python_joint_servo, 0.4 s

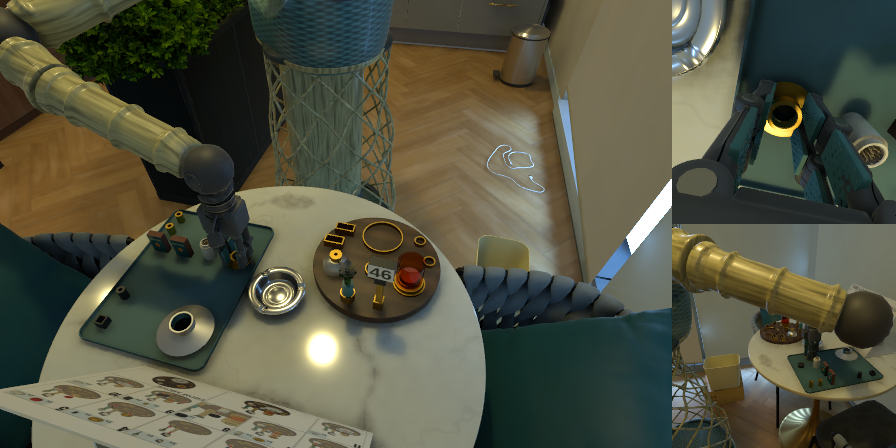R joints 63 66 91 116 70 74 81, 594 -337 781, -1 0 -100, -48 -88 0, 27. Torso joints 716. Camera 1169 -229 1431, -68 13 -72, 22 98 -3
arm.servo_j([1.105, 1.151, 1.595, 2.023, 1.223, 1.300, 1.414])
arm.gripper.move(0.027)
torso.move(0.716)

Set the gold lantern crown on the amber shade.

arm.servo_j([1.136, 1.166, 1.632, 2.058, 1.264, 1.355, 1.412])
arm.gripper.move(0.017)
